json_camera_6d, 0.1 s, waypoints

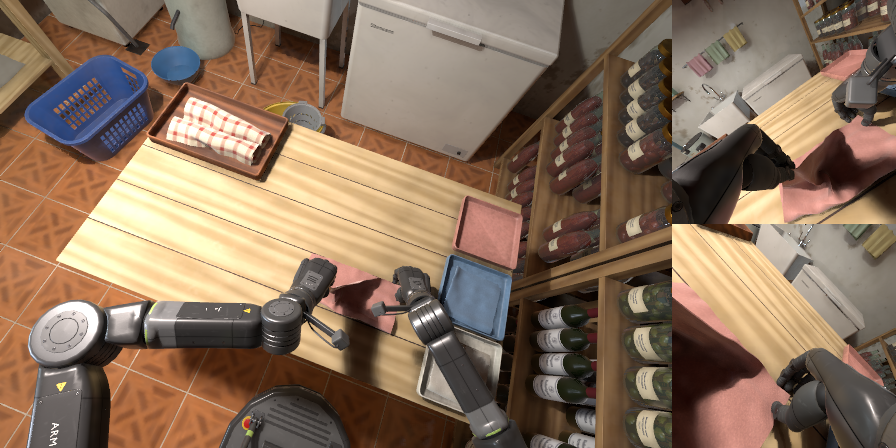R 166 171 862, -9 38 92, 9 -92 38, 22, tips 14 28 124, 21 65 125, 4 66 125, -12 66 122, -27 68 109. L -21 137 750, 8 27 96, -41 89 -21, 0, tips 15 -41 126, 22 -49 125, 4 -48 126, -13 -47 122, -27 -49 110. Base. Camera 858, 9 -38 -92
{"right": {"position": [0.166, 0.171, 0.862], "rotation": [-0.992, -0.115, -0.052, 0.087, -0.919, 0.384], "gripper": 0.022, "thumb": [0.014, 0.028, 0.124], "index": [0.021, 0.065, 0.125], "middle": [0.004, 0.066, 0.125], "ring": [-0.012, 0.066, 0.122], "little": [-0.027, 0.068, 0.109]}, "left": {"position": [-0.021, 0.137, 0.750], "rotation": [0.908, 0.380, -0.178, -0.412, 0.886, -0.212], "gripper": 0.000, "thumb": [0.015, -0.041, 0.126], "index": [0.022, -0.049, 0.125], "middle": [0.004, -0.048, 0.126], "ring": [-0.013, -0.047, 0.122], "little": [-0.027, -0.049, 0.110]}, "base": [0.000, 0.000, 0.000]}

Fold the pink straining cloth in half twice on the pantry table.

{"right": {"position": [0.165, 0.172, 0.863], "rotation": [-0.992, -0.116, -0.051, 0.088, -0.919, 0.383], "gripper": 0.022, "thumb": [0.015, 0.027, 0.125], "index": [0.021, 0.065, 0.126], "middle": [0.004, 0.066, 0.125], "ring": [-0.012, 0.066, 0.122], "little": [-0.027, 0.068, 0.109]}, "left": {"position": [-0.022, 0.149, 0.737], "rotation": [0.910, 0.375, -0.180, -0.408, 0.888, -0.213], "gripper": 0.000, "thumb": [0.016, -0.060, 0.119], "index": [0.020, -0.039, 0.122], "middle": [0.004, -0.043, 0.123], "ring": [-0.013, -0.048, 0.122], "little": [-0.027, -0.049, 0.110]}, "base": [0.000, 0.000, 0.000]}
